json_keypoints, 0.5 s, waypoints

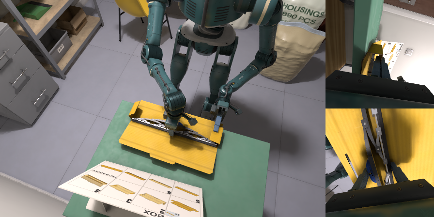R 539 -3 18, 5 0 -100, 100 0 5, 62. L 499 178 33, 100 0 -1, 1 0 100, 1. Base. Camera 906 110 871, -45 -20 -87, -34 94 -4
{"right": {"points": [532.7, -3.0, 137.7, 498.5, -3.3, 15.7, 580.0, -3.6, 20.1]}, "left": {"points": [379.5, 178.0, 33.7, 499.5, 177.7, 43.7, 499.4, 177.7, 22.5]}, "base": [0.0, 0.0, 0.000]}

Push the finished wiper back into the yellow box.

{"right": {"points": [523.9, -3.1, 135.8, 486.5, -3.1, 15.3, 564.3, -3.5, 16.3]}, "left": {"points": [379.6, 178.0, 33.6, 499.7, 177.8, 42.7, 499.5, 177.8, 22.7]}, "base": [0.1, 0.0, 0.000]}
